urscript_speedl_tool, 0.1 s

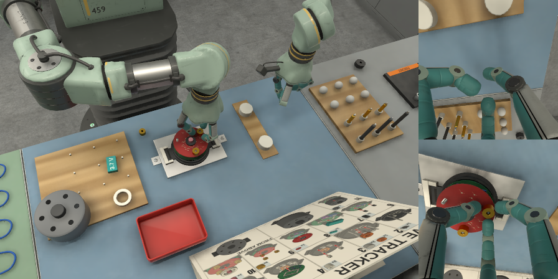R 32 660 417, 0 100 0, 99 0 12, 23, tips 0 -20 147, 17 9 146, -17 9 146. L 258 641 534, 1 100 0, -69 1 72, 9, tips 0 0 147, 16 -10 108, -16 -10 109. Base. Camera 721, 7 86 51, 100 -8 0

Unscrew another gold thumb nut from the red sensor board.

speedl(in_tool([-0.008, -0.005, -0.005, 0.01, -0.08, -0.15]), a=5) # right
rq_move(220) # right
set_thumb([0.000, 0.039, 0.002]) # right
set_index([-0.032, -0.010, 0.002]) # right
set_middle([0.033, -0.011, -0.001]) # right
speedl(in_tool([0.000, 0.000, 0.000, 0.00, 0.00, 0.00]), a=5) # left
rq_move(238) # left
set_thumb([0.000, 0.000, 0.000]) # left
set_index([0.000, 0.000, 0.000]) # left
set_middle([0.000, 0.000, 0.000]) # left
set_base([0.000, 0.000, 0.00])
